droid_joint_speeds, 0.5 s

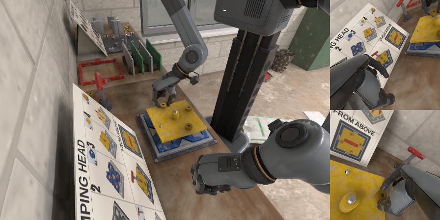R joints 99 24 -120 103 66 -73 151, 535 -15 865, 0 1 -100, 74 -67 -1, 11, tips 17 27 123, 25 63 124, 6 45 64, -14 43 56. L joints 70 57 -101 43 -21 52 95, 687 325 914, 0 0 -100, -57 82 0, 24, tips 17 -19 124, 26 -74 125, 6 -44 75, -13 -41 66. Torso joints 695. Camera 907 401 1324, -51 -55 -66, -75 66 2

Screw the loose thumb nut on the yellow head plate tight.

[-0.10, -0.16, 0.18, -0.32, 0.45, -0.30, 0.32, 1.00, 0.000, 0.000, 0.000, 0.000, 0.000, 0.000, 0.000, 0.000, 0.000, 0.000, 0.000, 0.000, 0.00, -0.01, 0.00, -0.01, 0.00, 0.00, 0.00, 0.75, 0.000, 0.000, 0.000, 0.000, 0.000, 0.000, 0.000, 0.000, 0.000, 0.000, 0.000, 0.000, 0.001]
